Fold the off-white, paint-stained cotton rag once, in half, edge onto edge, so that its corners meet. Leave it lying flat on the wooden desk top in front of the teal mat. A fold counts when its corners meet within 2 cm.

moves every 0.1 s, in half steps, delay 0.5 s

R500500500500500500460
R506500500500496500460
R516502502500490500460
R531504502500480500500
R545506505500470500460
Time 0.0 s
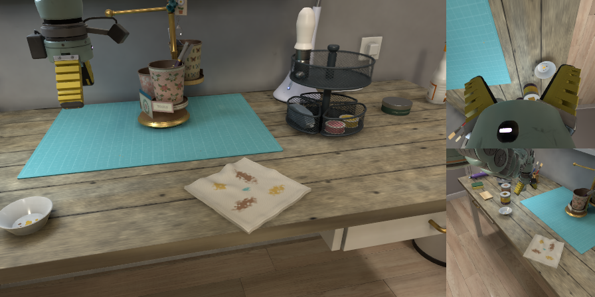C528 R438550392501600500520499402087e469490366

R555508503500464500460
R559508506502462499460
R561510505501460497466
R560510504499460498500
R559508506499460498500
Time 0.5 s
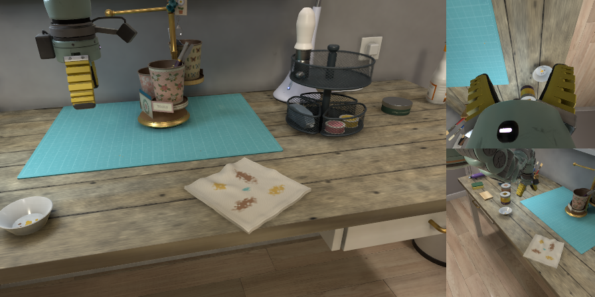C528 R443550392500600500533500406073e472495363

R559508506499460498500
R558508504499460498500
R557508507500462500500
R558510504499462498500
R559508506499462498500e527512491
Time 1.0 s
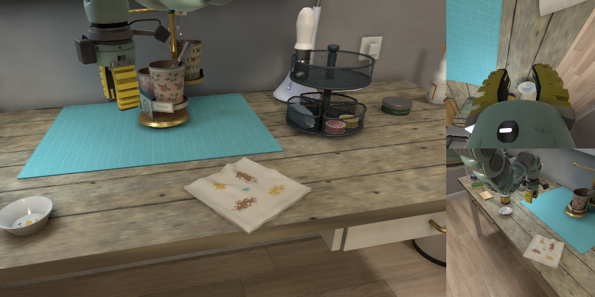C528 R458552393500600500563500422032e481502359

R559506506500462500500e518506486
R558508504500462500500e517506489
R558508504501462497500e518506491
R559506506501460497500e522506495
R558508504500460500500e525508498
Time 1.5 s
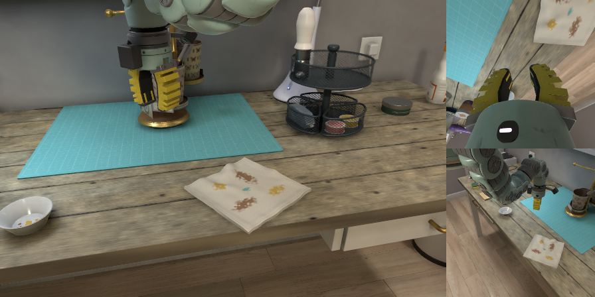C528 R473553395500600500586500448032e490507358

R558508504500462500500e526508500
R558508504499462498500e524506501
R559506506499460498500e528506504
R559506506500460500500e530506505
R558506504500462500500e532506504
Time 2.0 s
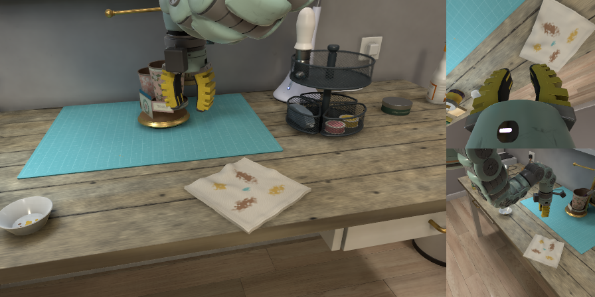C528 R488555396500600501598500480032e495509356

R556506505500462500500e533506506
R558508504499462498500e533508506
R558508504499460498500e533508508
R558506504500460500500e537506506
R558506504500462500500e540506507
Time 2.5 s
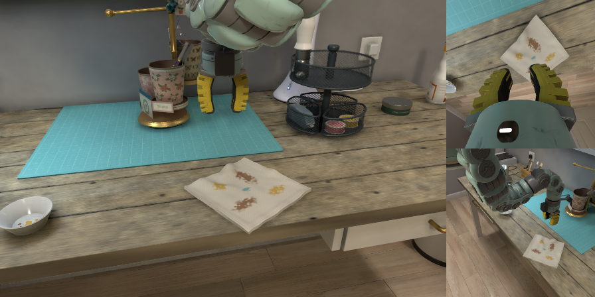C528 R503557397500600500599500514032e502510357

R558506504500462500500e542506507
R556506505500462500500
R554506506499464498500
R543504504500472500500
R529504503502480499500
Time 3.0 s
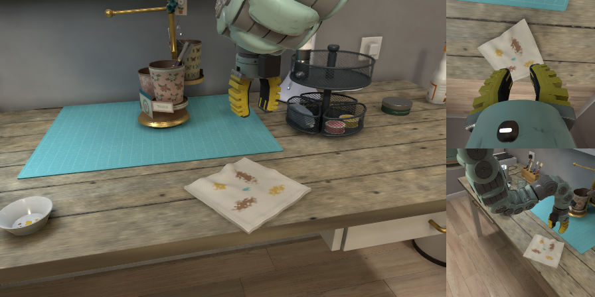C528 R518559398500600500588500547032e512512359

R515502500
R504500500500496500500
R500500500
hold
hold
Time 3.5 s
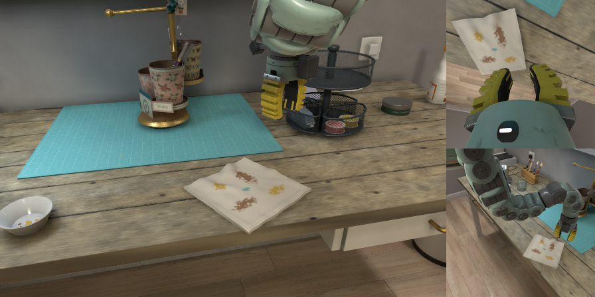C528 R530560399500600500572500569032e521513360

R500504500
R500518500e500518500
R500536500e500536500
R499552498e499548498
R500552500e499546498
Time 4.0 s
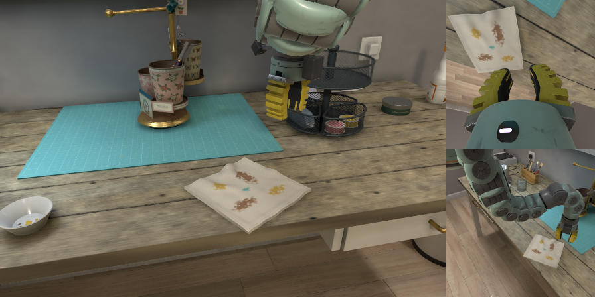C528 R530560399500600500571500571032e522513360

R500546500e499544498
R500538500e500542500
R500526500e498536501
Re499518503
hold
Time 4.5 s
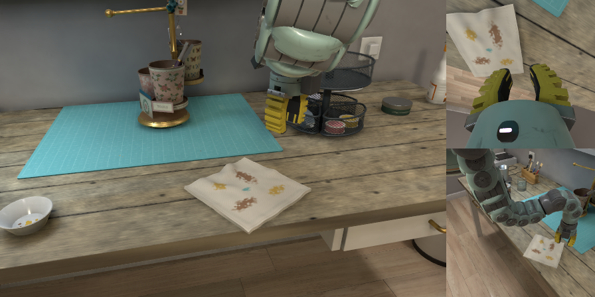C528 R530570399500600500571500571032e522522360

hold
hold
hold
hold
hold
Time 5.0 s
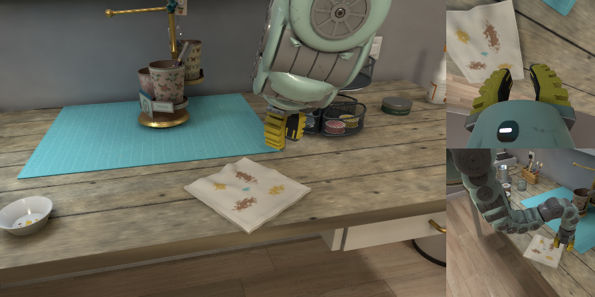C528 R530575399500600500571500571032e522529360

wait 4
R490534508
R483566516
R480580515
R487572510
R493560505
R496546502
R500532500
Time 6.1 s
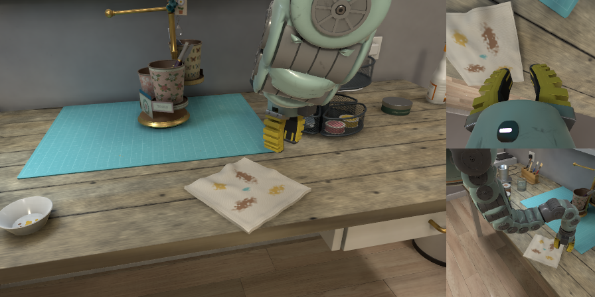C528 R530580400500600500571500571032e521529361

R500520500
hold
R502514499501500497507
R502514499
hold
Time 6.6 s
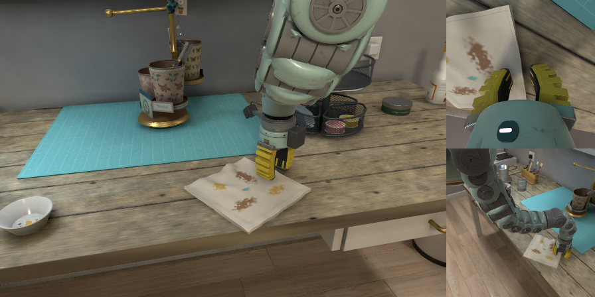C528 R527596402500600499571501571032e522533363

hold
hold
hold
hold
R501508497503500497490
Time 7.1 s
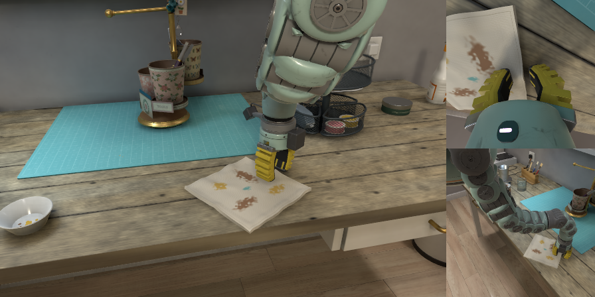C528 R527596402499600499571501571032e522533364

R502506499
R501506497
hold
hold
R501508497500500500470
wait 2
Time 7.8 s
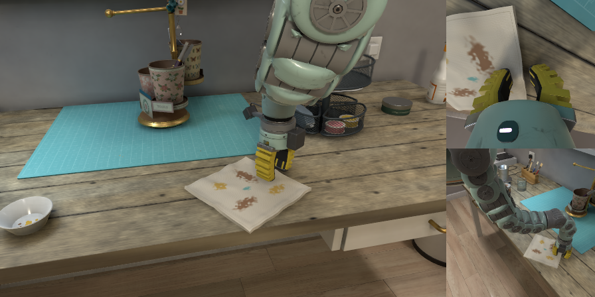C528 R527596403500600500571500571032e522533363

R502506499
R503504501
R507496508
R515490515
R532490535501498497500
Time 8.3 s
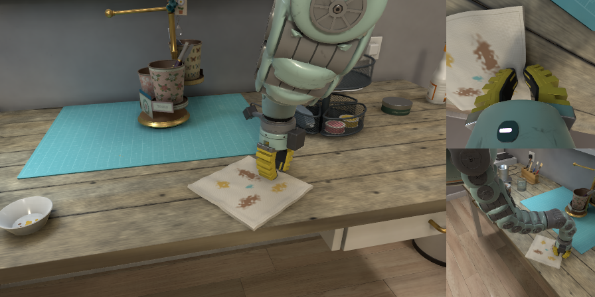C528 R527596402499600500571501571008e522533363

R544492549502496499500
R546492548
R536494535500500500500
R518498517
hold
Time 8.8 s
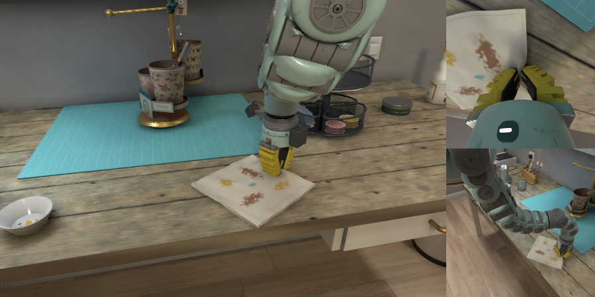C528 R530595406500600500570500571002e524532367

hold
hold
hold
hold
hold
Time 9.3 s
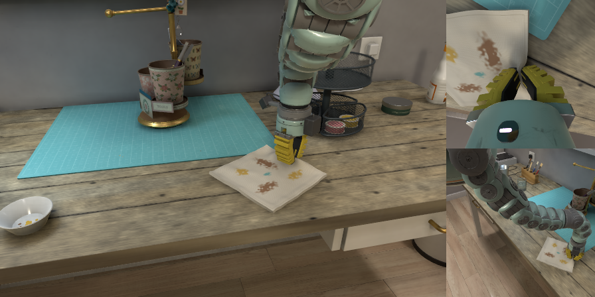C528 R537593413500600500570500572002e531526376

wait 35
R494486496
R487470488502500499500
R476458479505502496500
R469458472506504493500
R460464465507504491500e440512449
R453474459509506490500e433512443
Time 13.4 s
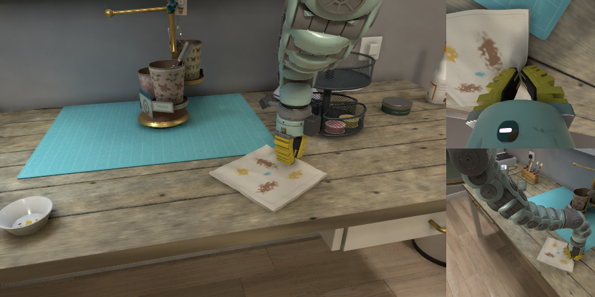C528 R537593413500600500570500572002e531526375

R448488457512506487500
R448500452515506483500
R448514452516504481500
R451522453516504481500
R452530457517502482500
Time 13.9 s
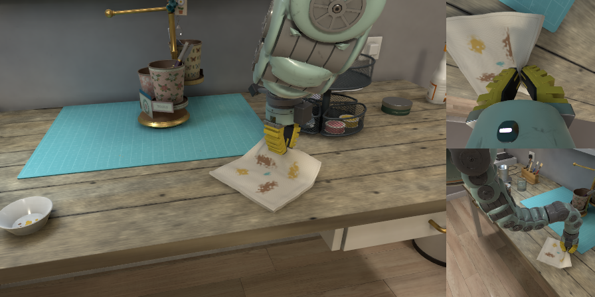C528 R529583406506600507572491569002e518530362

R455532460515502485500
R464528469513500488500
R475522480508500493500
R489512489
hold
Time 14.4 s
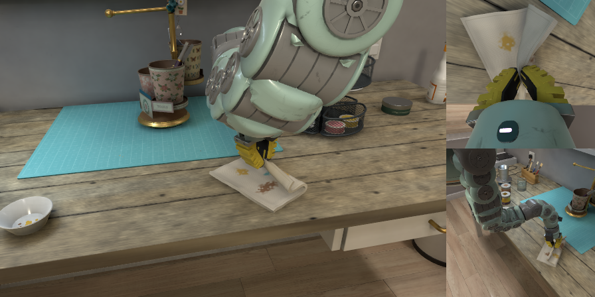C528 R517585395520596518572473564002e506534346

R500500500
hold
hold
hold
R500500500499500498522
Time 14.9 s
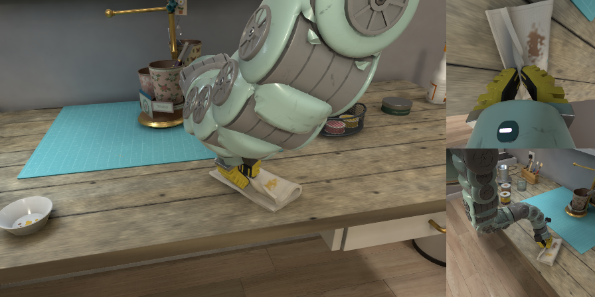C528 R511591389528593525569463561001e501537335

hold
hold
hold
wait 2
R497498497
R490492491499500503500
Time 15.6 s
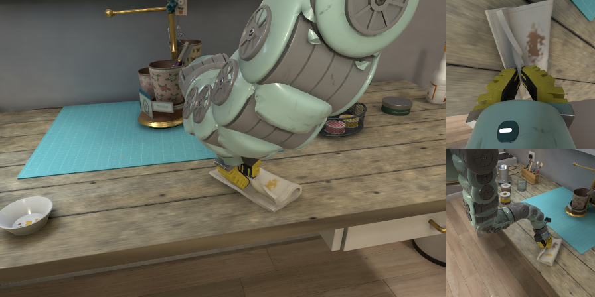C528 R510591389528593525569462562003e500537336

R480482482497500503500
R469468472494500507500
R462450466491500510500
R460432467488500513500
R465426473486500514500e469458498
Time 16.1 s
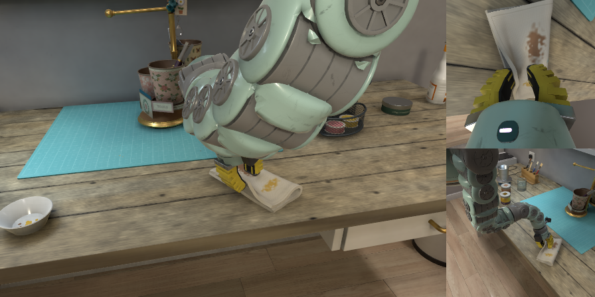C528 R510590389528593525569462562024e500537335

R472430479486500512500e461452505
R481448486489500509500e464458508
R493474492e481476506
hold
hold
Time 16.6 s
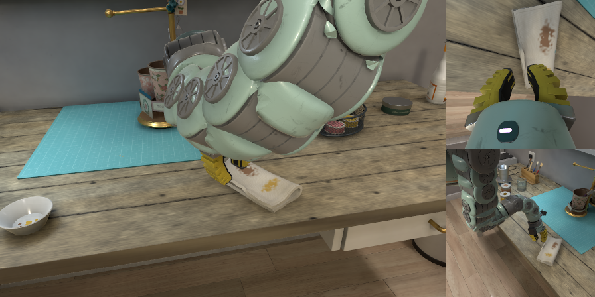C528 R502578381520596519572473564024e494530331

hold
hold
hold
hold
hold
